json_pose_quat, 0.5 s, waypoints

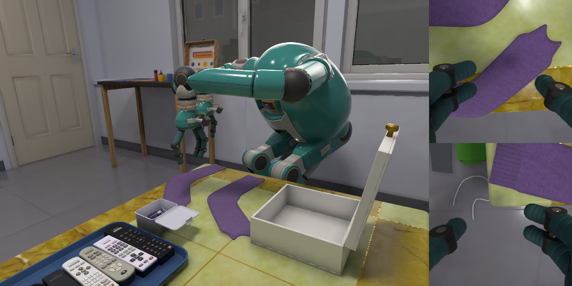R 466 -23 127, -2 -1 -100, 89 46 -2, 54, tips 0 -42 146, 12 30 147, -12 30 147. L 641 211 142, 0 -1 -100, 95 32 -1, 55, tips 0 42 146, 12 -31 147, -12 -31 147. Base. Camera 965 977 413, -45 -85 -27, -88 48 -3
{"right": {"position": [0.466, -0.023, 0.127], "rotation": [0.004, -0.521, -0.854, 0.008], "gripper": 0.054, "thumb": [0.000, -0.042, 0.146], "index": [0.012, 0.030, 0.147], "middle": [-0.012, 0.030, 0.147]}, "left": {"position": [0.641, 0.211, 0.142], "rotation": [0.000, -0.585, -0.811, 0.004], "gripper": 0.055, "thumb": [0.000, 0.042, 0.146], "index": [0.012, -0.031, 0.147], "middle": [-0.012, -0.031, 0.147]}, "base": [0.000, 0.000, 0.000]}

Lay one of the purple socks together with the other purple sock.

{"right": {"position": [0.452, 0.051, 0.081], "rotation": [0.003, -0.636, -0.772, 0.001], "gripper": 0.024, "thumb": [0.000, -0.024, 0.143], "index": [0.012, 0.020, 0.145], "middle": [-0.012, 0.020, 0.145]}, "left": {"position": [0.705, 0.244, 0.112], "rotation": [-0.003, -0.228, -0.974, 0.002], "gripper": 0.024, "thumb": [0.000, 0.024, 0.144], "index": [0.012, -0.021, 0.145], "middle": [-0.012, -0.021, 0.145]}}
